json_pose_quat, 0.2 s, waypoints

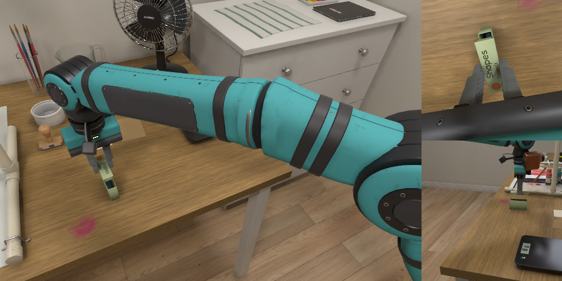R 799 523 90, 0 0 -100, -8 100 0, 23. Camera 273 521 611, 64 -35 -68, -46 -89 3
{"arm": {"position": [0.799, 0.523, 0.090], "rotation": [0.001, 0.040, -0.999, 0.000], "gripper": 0.023}}

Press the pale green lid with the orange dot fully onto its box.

{"arm": {"position": [0.795, 0.522, 0.076], "gripper": 0.017}}
